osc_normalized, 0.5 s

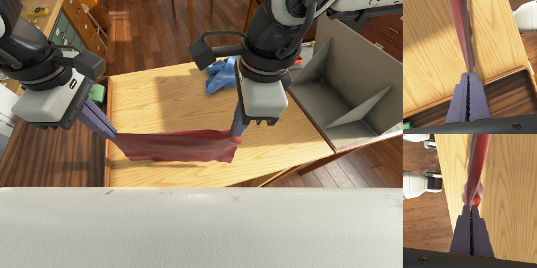R 323 -82 203, 1 0 -100, 100 -1 1, 2. L 325 224 188, 1 0 -100, -100 1 -1, 2. Base. Head 0 60. Camera 136 0 507, 50 0 -87, 0 -100 0

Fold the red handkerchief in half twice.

[-0.091, -0.023, -0.051, -0.005, 0.017, 0.001, 1.00, -0.095, -0.016, -0.057, -0.002, 0.021, -0.001, 1.00, 0.000, 0.000, 0.000, 0.000, 0.000]
